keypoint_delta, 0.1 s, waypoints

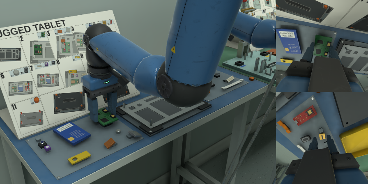R 246 452 1057, 0 100 0, -37 0 93, 34. L -99 455 762, 0 100 0, 78 0 63, 51. Base. Camera 487, 0 45 89, 100 0 0

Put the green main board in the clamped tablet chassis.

R500501499500500501501499502 L528486500493500494510500506 B500500500
